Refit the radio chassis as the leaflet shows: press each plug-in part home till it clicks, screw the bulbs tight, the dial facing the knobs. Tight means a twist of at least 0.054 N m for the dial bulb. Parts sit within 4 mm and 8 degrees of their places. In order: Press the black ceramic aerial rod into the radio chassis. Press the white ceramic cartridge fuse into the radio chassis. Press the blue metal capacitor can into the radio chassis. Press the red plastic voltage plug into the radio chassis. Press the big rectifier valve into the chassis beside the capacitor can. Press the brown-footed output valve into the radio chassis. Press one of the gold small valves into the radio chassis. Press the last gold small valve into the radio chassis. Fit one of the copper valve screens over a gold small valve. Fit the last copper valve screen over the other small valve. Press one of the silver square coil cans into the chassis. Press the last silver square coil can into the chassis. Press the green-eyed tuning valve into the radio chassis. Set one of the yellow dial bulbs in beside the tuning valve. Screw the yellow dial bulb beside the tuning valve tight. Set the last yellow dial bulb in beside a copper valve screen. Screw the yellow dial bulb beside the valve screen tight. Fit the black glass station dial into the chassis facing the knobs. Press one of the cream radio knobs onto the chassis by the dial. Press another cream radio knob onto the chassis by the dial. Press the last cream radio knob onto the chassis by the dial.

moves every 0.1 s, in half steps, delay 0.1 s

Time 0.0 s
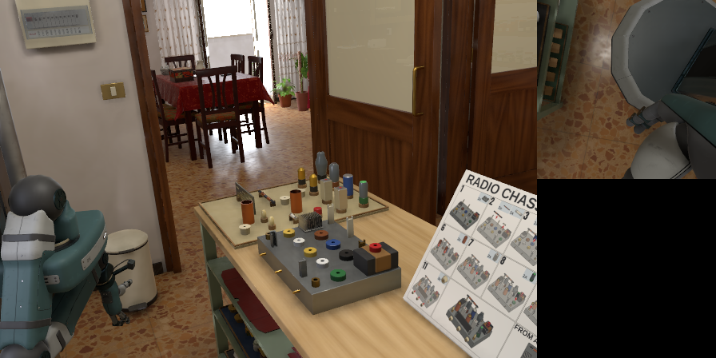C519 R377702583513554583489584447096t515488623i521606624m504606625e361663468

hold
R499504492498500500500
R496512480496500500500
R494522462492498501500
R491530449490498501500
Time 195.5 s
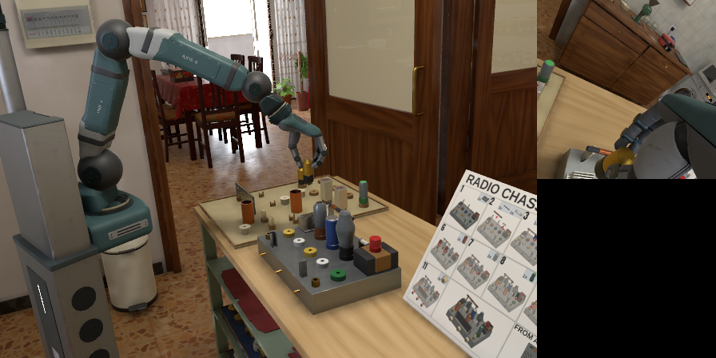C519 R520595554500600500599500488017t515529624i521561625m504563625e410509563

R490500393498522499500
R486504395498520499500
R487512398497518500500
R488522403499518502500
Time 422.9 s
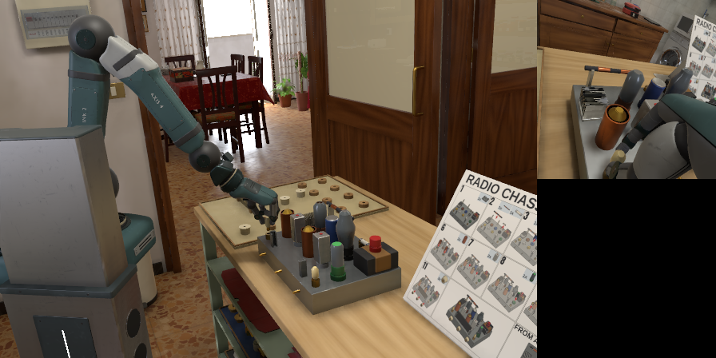C519 R492626543512594531593501463004t516532624i516557625m507545562e406506532

R499504498
R497506499
hold
R500504500
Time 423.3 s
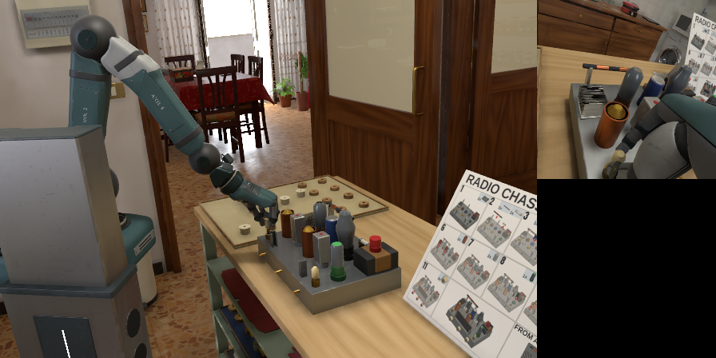C519 R492627543512594531593501463004t516532624i516557625m507545562e407507532

R500504500
hold
R502502499
R500504500
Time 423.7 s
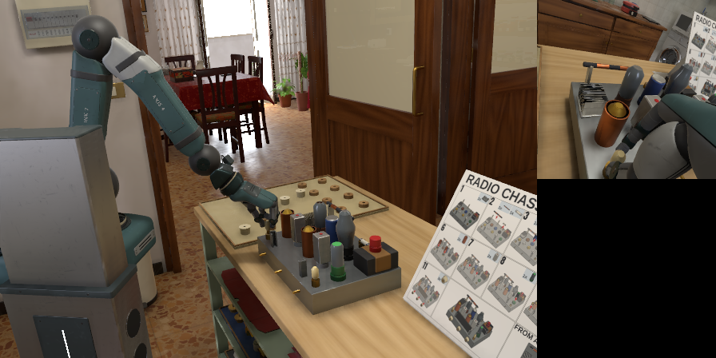C519 R492628543512594531593501463004t516532624i516557625m507545562e408507532

R500504500
R500504500
R500504500
R498504501
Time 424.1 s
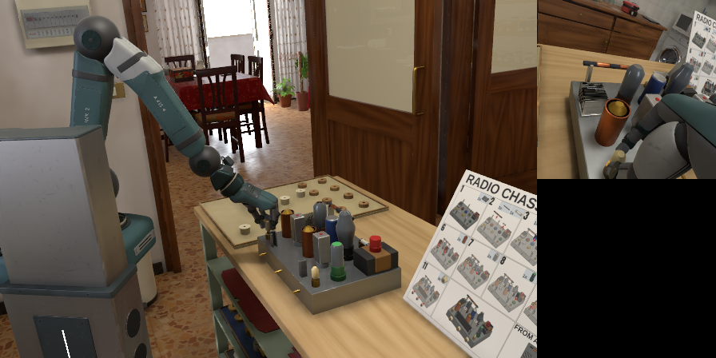C519 R492629543512594531593501463004t516532624i516557625m507545562e409507532

R500498500
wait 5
Rm500500501
Rt500498500i500502500m500500502
Rt499495500i500505500m500500503
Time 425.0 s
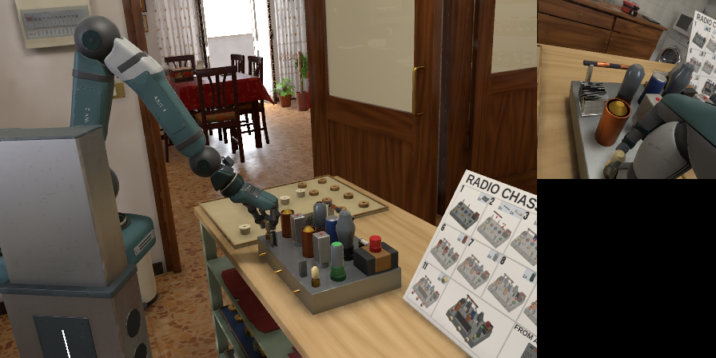C519 R492629543512594531593501463005t516531624i516557625m507545563e409507532

Rt496496500i503504500
R498500501t492500500i508501500m500500502
Rt489504500i511496500m500499502
Rt490506500i509495500
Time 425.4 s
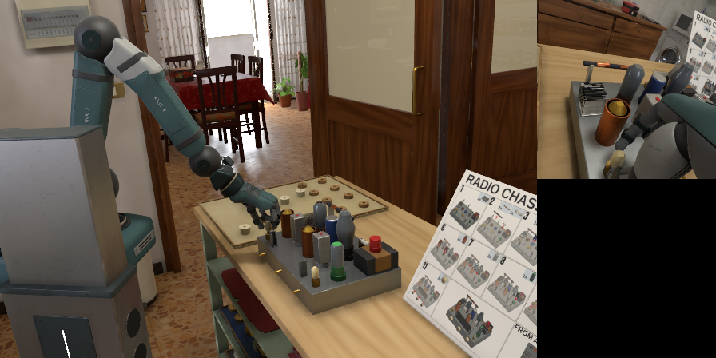C519 R492629543512594531593501463008t508529624i524560625m507545566e409507532

Rt496507500i503493500
Rt503509499i497491498m500500501
Rt508510499i494489497
Rt510506499m500500501
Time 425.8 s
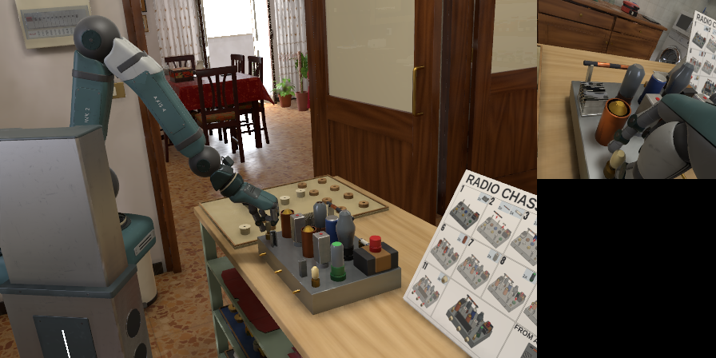C519 R492629543512594531593501463000t505537624i526553625m507544567e409507532

R499500498i496493497
Ri496493497m500500501
R500500500502502499500t509506498
Ri496492496
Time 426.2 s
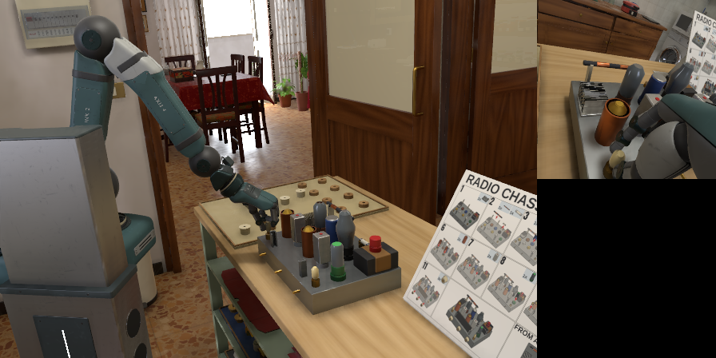C519 R492629543512594532593501462000t508534624i524554626m507544568e409507532

R500500500500500500500t509508497i495492496
Rt509509497
Rt509510497i496491497
Rt508511497
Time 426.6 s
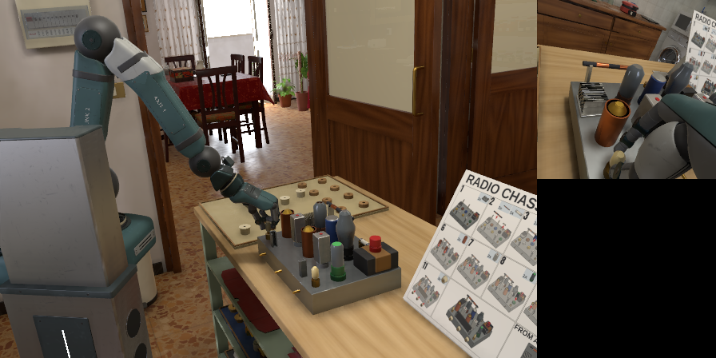C519 R492629543512594532593501462003t513532624i518556625m507544569e409507532

Rt504500500i498501500
Rt503497500i500503500
Rt502496499i499505499
Rt499497499i501503499
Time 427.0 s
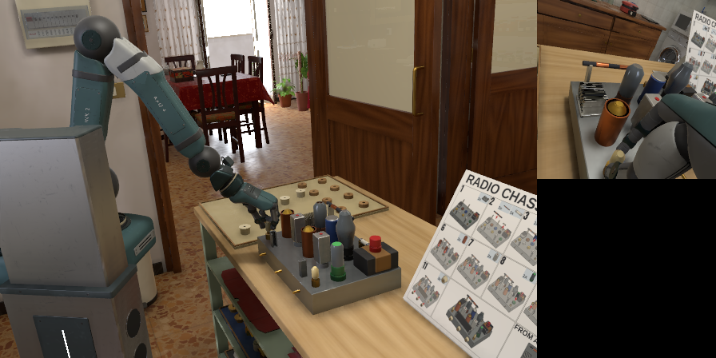C519 R492629543512594532593501462007t517529624i516559625m507544569e409507532

Rt494499500i506501500
R500500500t489502500i511498500
Rt488505500i511495500
Rt493507500i507494500
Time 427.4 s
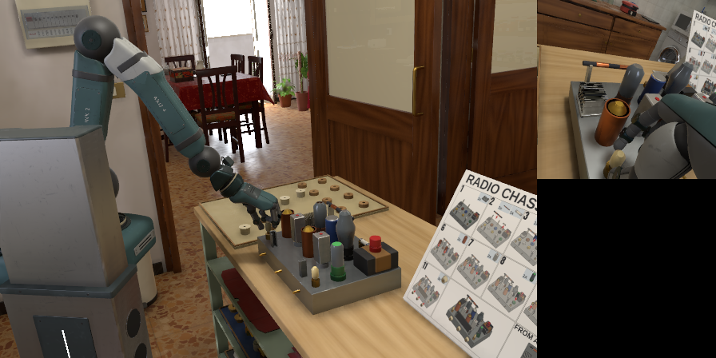C519 R492629543512594532593501462007t506530624i526559625m507544569e409507532

Rt500508499i500492499
Rt506510499i495490498
Rt508510499i494489497
Rt508506500i495493498
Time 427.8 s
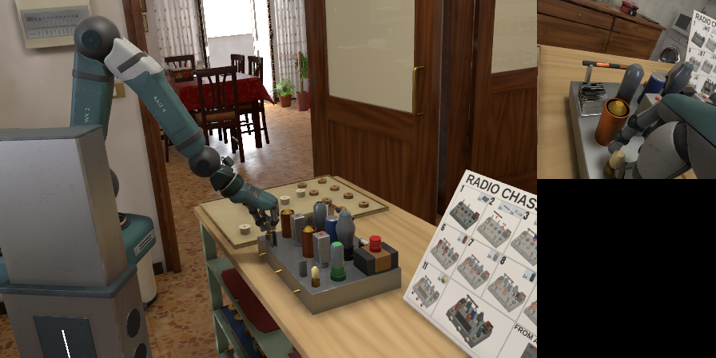C519 R492629543512594532593501462000t506536624i526552625m507544569e409507532

Rt509505499i496493497
Ri496493496
Rt510506498i496493496
Rt509507497i495492496
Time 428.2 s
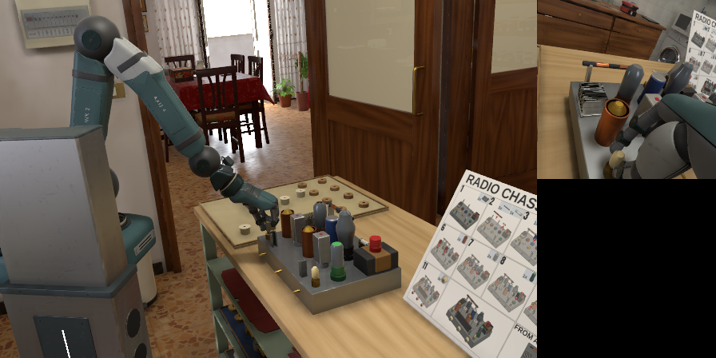C519 R492629543512594532593501462000t508534624i523554625m507544569e409507532

Rt510508497
Ri496491497
Rt509510497
hold
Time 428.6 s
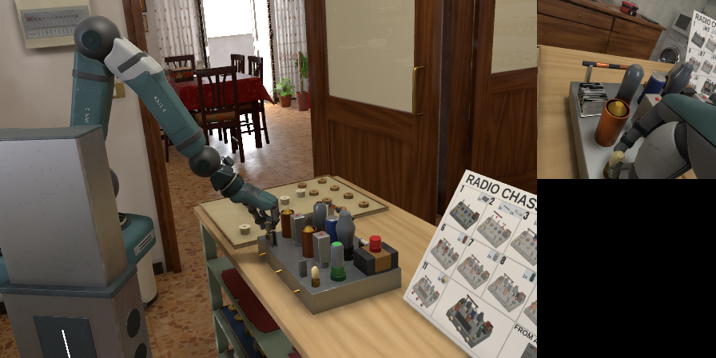C519 R492629543512594532593501462003t514532624i517556626m507544569e409507532

Rt504499500i499502500
Rt502496500i499505500
Rt501496499
Rt496497499i504503499
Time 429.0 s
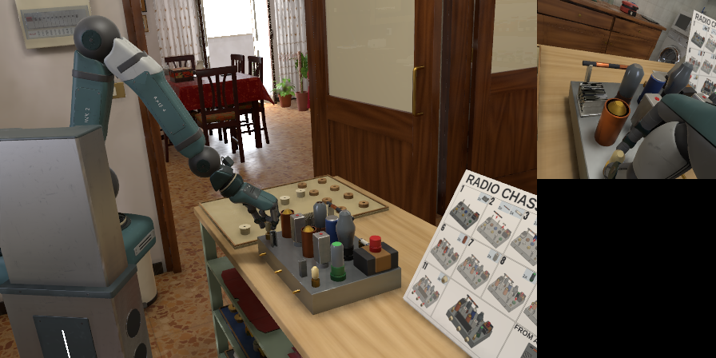C519 R492629543512594532593501462008t517529624i516560626m507544569e409507532

Rt490501500i509499500
Rt487504500i511496500
Rt491507500i509494500
Rt498507500i503493499
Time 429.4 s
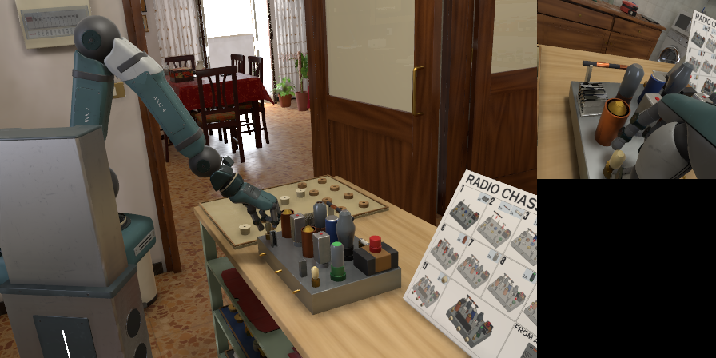C519 R492629543512594532593501462005t504531624i527557626m507544569e409507532

Rt505509499i497491498
Rt508510499i494489497
Rt509506499i495492497
Ri496493497
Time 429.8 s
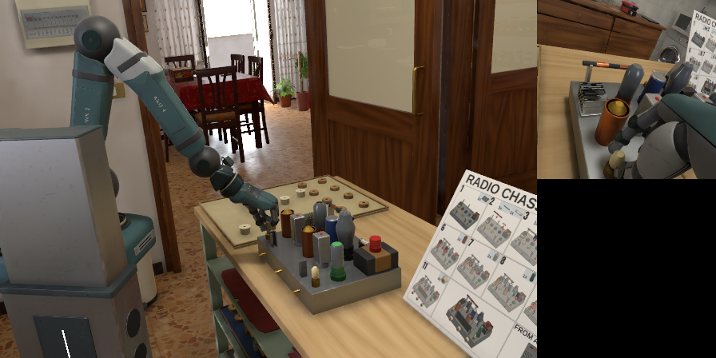C519 R492629543512594532593501462000t507536624i526553625m507544569e409507532

Ri496493497
Rt509506498i496493497
Rt509507498i495493497
Rt509508497i495492496
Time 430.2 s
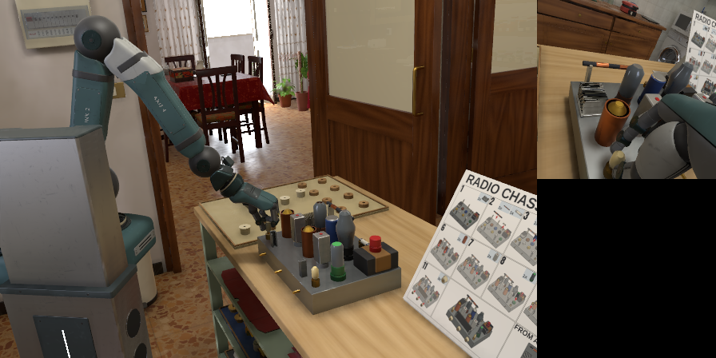C519 R492629543512594532593501462001t509533624i522555626m507544569e409507532

Rt510509497
Ri497491496
hold
Rt504500500i498501500
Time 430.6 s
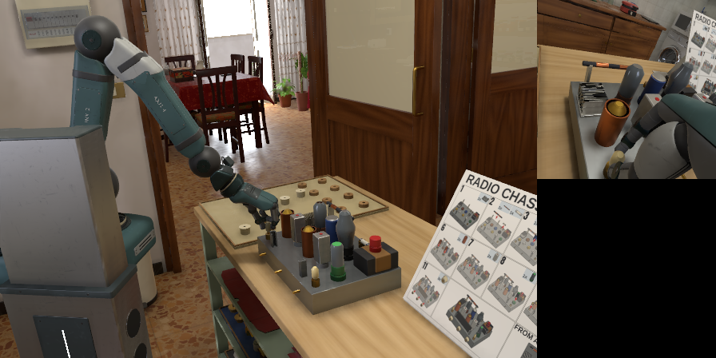C519 R492629543512594532593501462004t514531624i516556625m507544569e409507532

Rt503497499i500504500
Rt502496499i499505500
Rt498497500i502503500
Rt492499500i507501500
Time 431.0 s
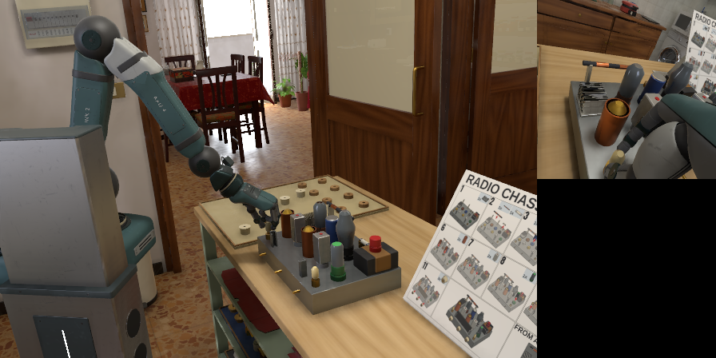C519 R492629543512594532593501462009t516528624i516561625m507544569e409507532

R500500500t488503500i511497500
Rt489506500i511495500
Rt494507500i505493500
Rt502508500i499492499
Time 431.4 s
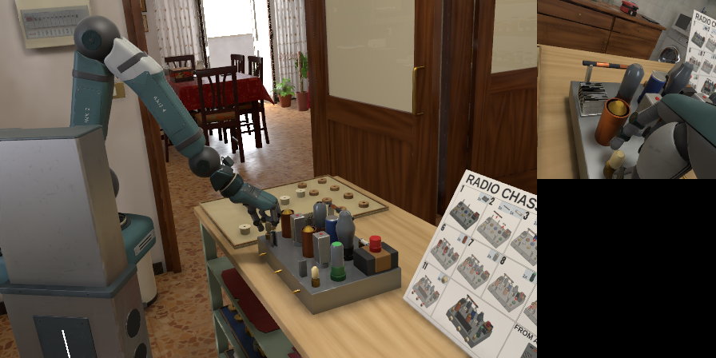C519 R492629543512594532593501462003t504532624i529556626m507544569e409507532

Rt507510499i494489497
Rt508510498i494490496
Rt509505499i496493497
Rt509505499
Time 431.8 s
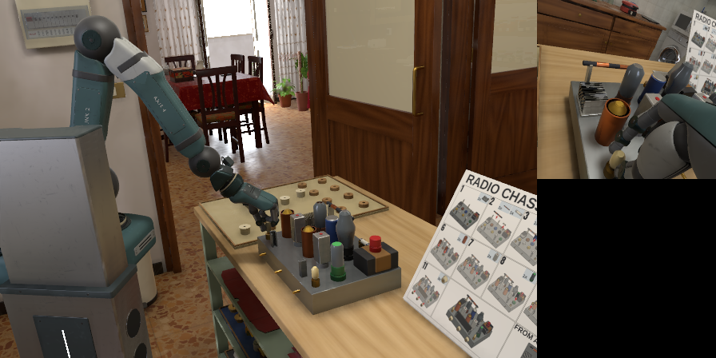C519 R492629543512594532593501462000t506536624i525553625m507544569e409507532

Ri496493497
Rt509506498i495493497
Rt510507497i495492496
Rt510508497i496491496
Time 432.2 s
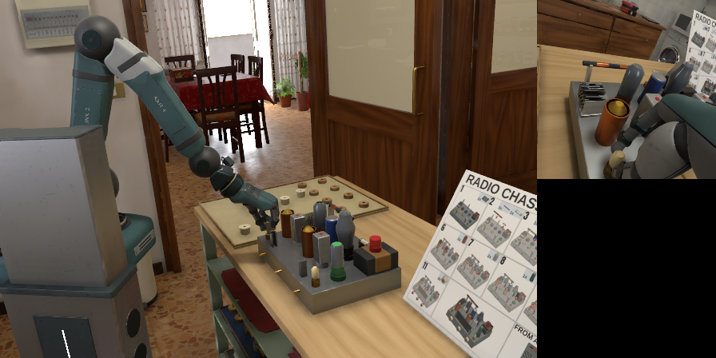C519 R492629543512594532593501462001t510533624i521555626m507544569e409507532

Ri497491496
Rt508510497
hold
Rt503498499i498503500
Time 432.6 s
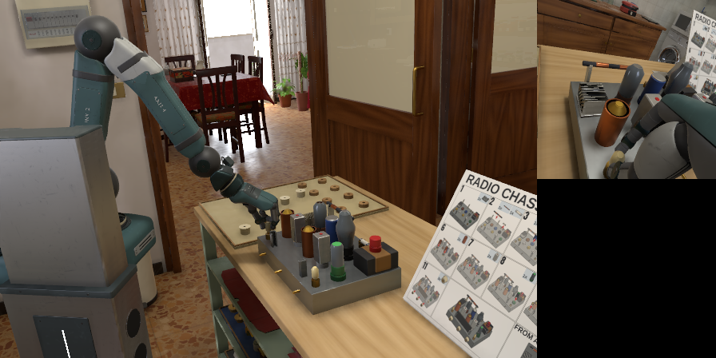C519 R492629543512594532593501462004t515532624i517556625m507544569e409507532

Rt502495499i498505500
Rt500496500i500505500
Rt495498500i505502500
Rt490502500i510499500
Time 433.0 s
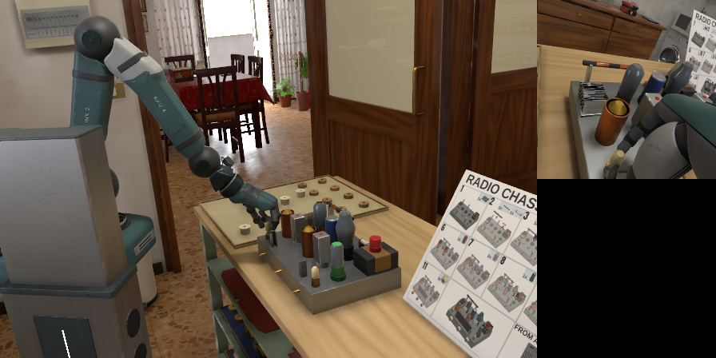C519 R492629543512594532593501462010t515527624i517561625m507544569e409507532

Rt488505500i511495500
Rt492506500i508494500
Rt498508500i501492499
Rt505510499i496490498
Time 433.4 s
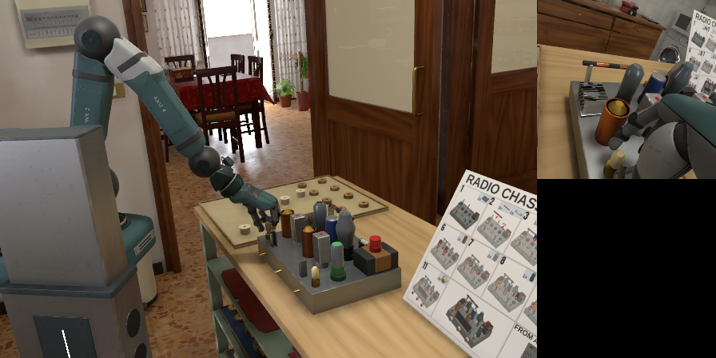C519 R492629543512594532593501462001t504534624i528555625m507544569e409507532

Rt508510499i494489497
R500502500t509506499i495492497
Ri496493497
Rt509505499i496493497
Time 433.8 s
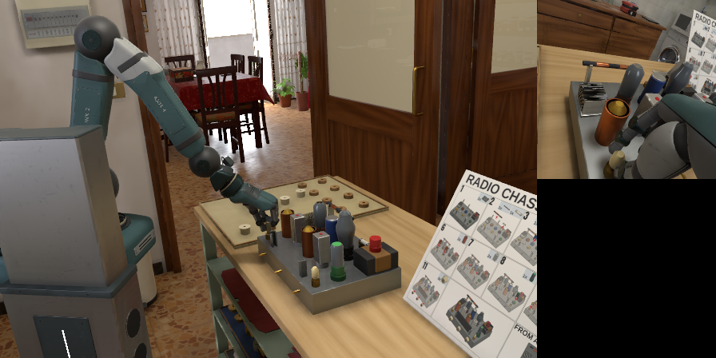C519 R492629543512594532593501462000t507536624i525553626m507544569e409507532

Rt509506498i495493496
Rt509507497
Rt510508497i496492496
Ri497491497
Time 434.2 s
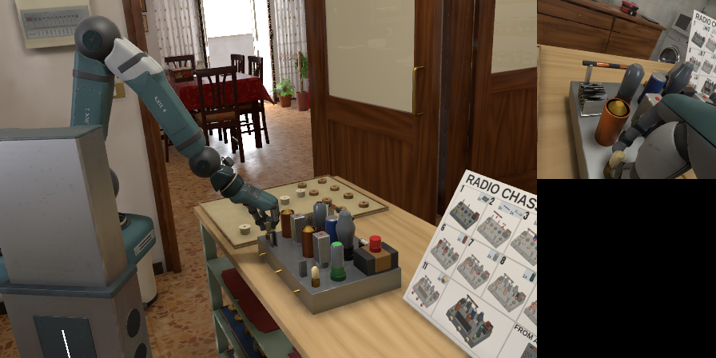C519 R492629543512594532593501462002t510533624i520555625m507544569e409507532

Rt509510497i497491497
hold
Rt504499500i499501500
Rt503496500i500504500
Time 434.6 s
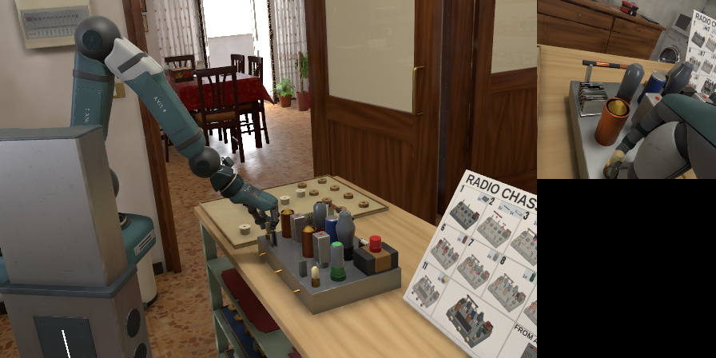C519 R492629543512594532593501462004t515531624i516557626m507544569e409507532

Rt502496500i500505500
Rt497497500i503503500
Rt491500500i508500500
Rt488504500i511496500
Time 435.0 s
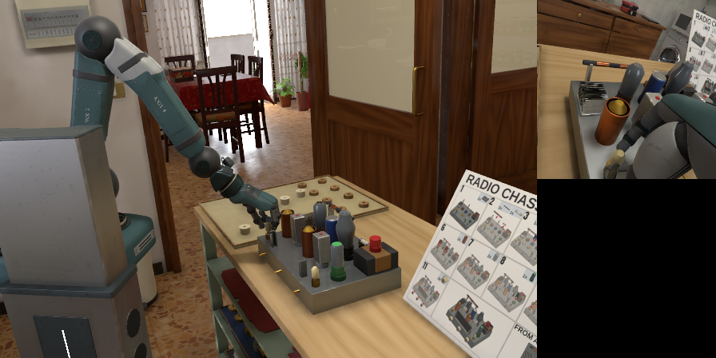C519 R492629543512594532593501462010t513528624i520561626m507544569e409507532

Rt489506500i510494500
Rt496507499i504493499
Rt503509499i497491498
Rt508510499i494489497
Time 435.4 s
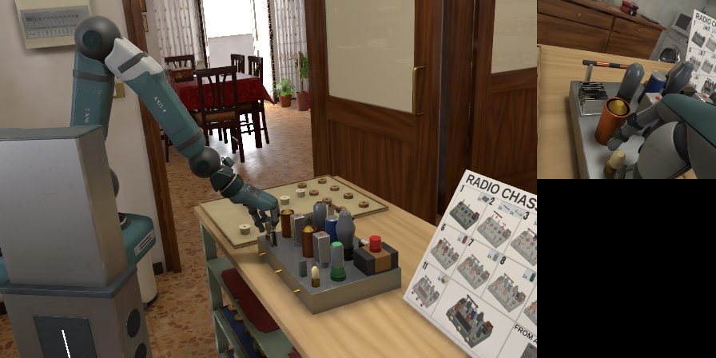C519 R492629543512594532593501462000t505535624i528553625m507544569e409507532

Rt509506499
Ri495493497
Rt508506499
Rt508506498
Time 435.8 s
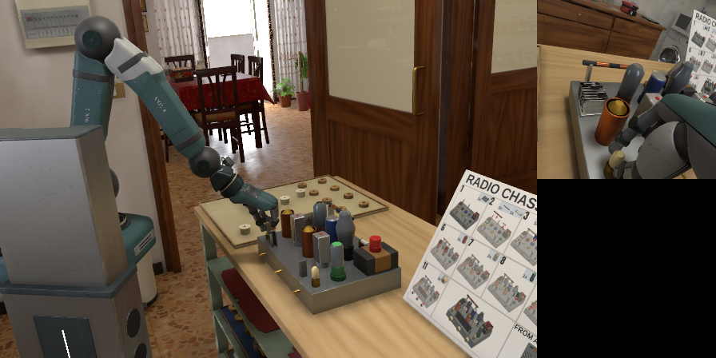C519 R492629543512594532593501462000t507535624i524553626m507544569e409507532

Rt509507498i496493497
Rt510508497i496492496
Ri496492496
Rt509510497i496491496
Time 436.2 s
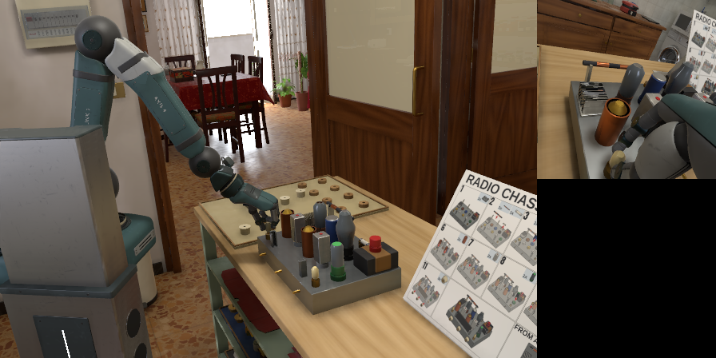C519 R492629543512594532593501462002t511532624i520556625m507544569e409507532

Rt508510497
Rt505500500i498501500
Rt503497499i499503500
Rt502496499i499505500
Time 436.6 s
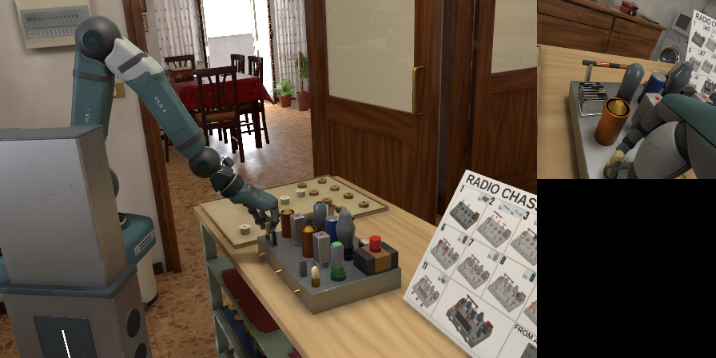C519 R492629543512594532593501462006t516530624i516558626m507544569e409507532

Rt499497500i501503500
Rt494499500i506501500
Rt489502500i511498500
Rt488505500i511495500
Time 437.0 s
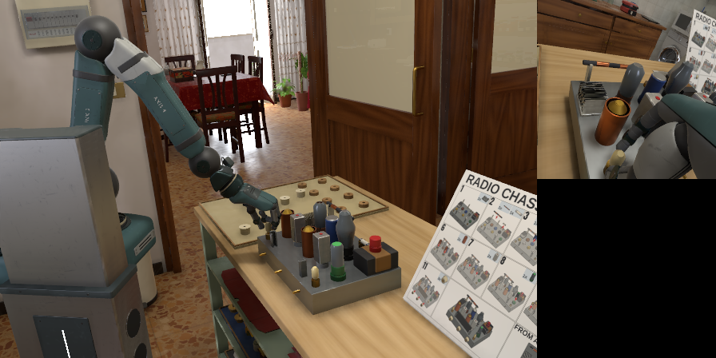C519 R492629543512594532593501462009t511528624i522560625m507544569e409507532

Rt493506500i507494500
Rt500508500i500492499
Rt506510499i495490497
Rt508510498i494489496
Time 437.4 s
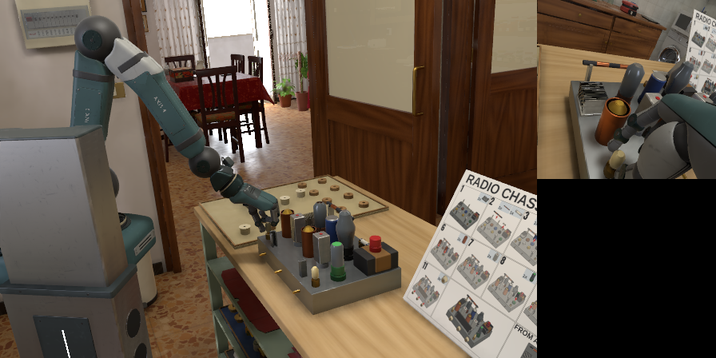C519 R492629543512594532593501462000t506536624i527553625m507544569e409507532

Rt508506499i495493497
Rt509505499
Ri496493497
Rt509507498i496493497
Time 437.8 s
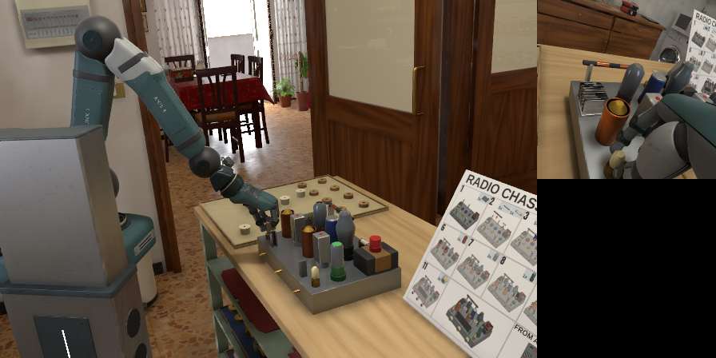C519 R492629543512594532593501462000t508535624i524554625m507544569e409507532

Rt510507497i496492496
Rt510508497i496492496
Rt509509497i496491496
Rt508510497
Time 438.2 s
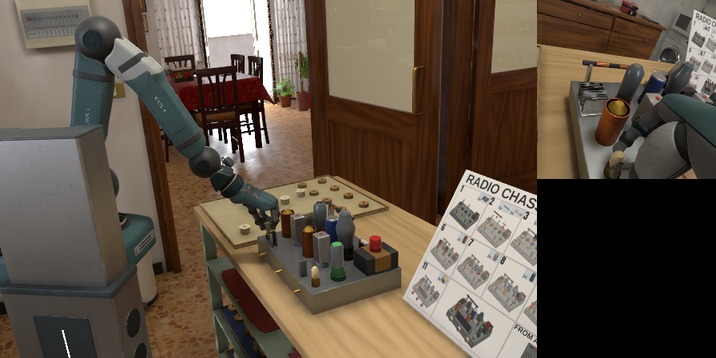C519 R492629543512594532593501462003t513532624i519556625m507544569e409507532

Ri499490497
Rt503499499i499502500
Rt502496499i499505500
Rt500496500i500505500
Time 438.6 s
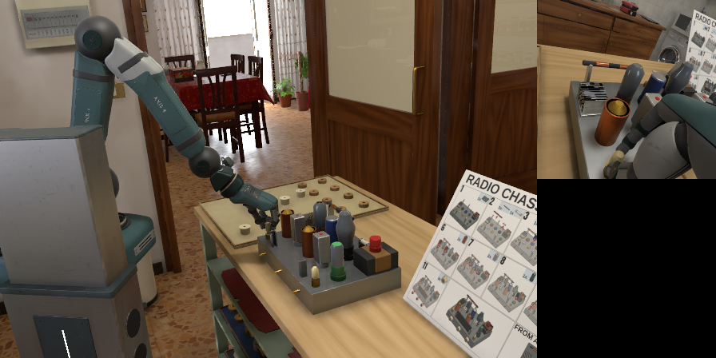C519 R492629543512594532593501462006t517530624i516558625m507544569e409507532

Rt496497500i504503500
Rt490501500i509499500
Rt487505500i511496500
Rt490507500i508494500
